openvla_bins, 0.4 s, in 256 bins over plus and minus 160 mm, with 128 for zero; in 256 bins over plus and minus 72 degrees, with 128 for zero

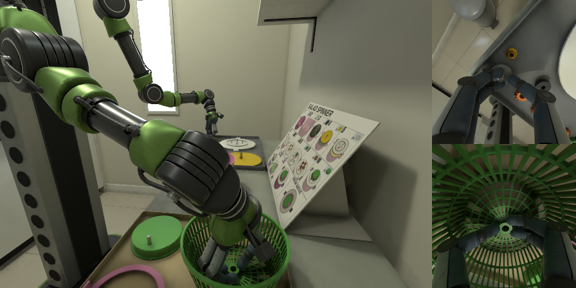R 34 234 357, 1 96 29, -86 16 -49, 12, tips 0 -15 129, 12 12 130, -12 16 131. L -28 -52 1219, -3 93 36, 52 32 -79, 3, tips 0 14 145, 12 -8 146, -12 -4 145. Base. Camera 336, -1 -96 -29

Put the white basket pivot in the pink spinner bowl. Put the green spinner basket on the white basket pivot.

128 122 126 128 128 128 0 128 128 128 128 128 128 128 128 128 128 104 112 128 128 128 0 128 128 128 128 128 128 128 128 128 128 128 128
